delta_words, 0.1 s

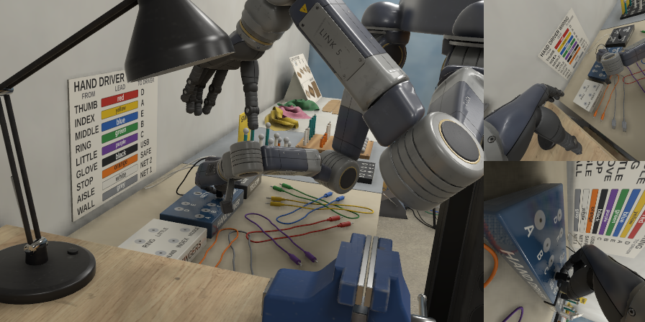R -31 441 1230, 24 62 75, -95 0 31, 5, tips 13 33 124, 16 60 126, 6 45 62, -10 43 56, -22 42 51. L -14 162 817, -5 100 -2, 69 2 -72, 96, tips 15 12 123, 21 -106 124, 4 -106 125, -13 -107 122, -28 -104 102. Base. Camera 500, 2 28 96, 100 -6 0

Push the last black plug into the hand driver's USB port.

R right 0 open 2t500498500i500503500m500500501r500500500l500500501 L right 0 B500500500
